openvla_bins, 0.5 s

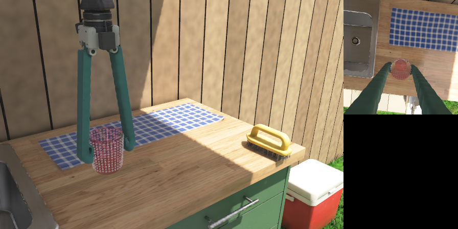R -168 85 832, -1 93 37, 80 -22 55, 89. Camera 491, 1 -93 -37

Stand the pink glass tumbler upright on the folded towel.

121 97 199 128 128 128 109
